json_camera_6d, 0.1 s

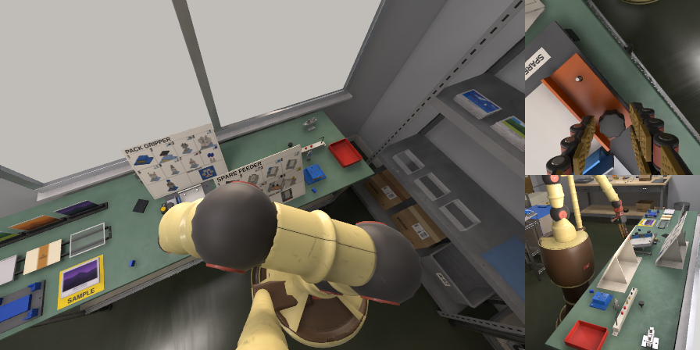R -295 273 820, -9 30 95, -24 92 -31, 38. Base. Camera 948, 0 -48 -88
{"arm": {"position": [-0.295, 0.273, 0.820], "rotation": [0.965, 0.261, 0.009, -0.245, 0.918, -0.312], "gripper": 0.038}, "base": [0.000, 0.000, 0.000]}

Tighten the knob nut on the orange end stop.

{"arm": {"position": [-0.296, 0.272, 0.820], "rotation": [0.975, -0.170, 0.143, 0.205, 0.937, -0.281], "gripper": 0.038}, "base": [0.000, 0.000, 0.000]}
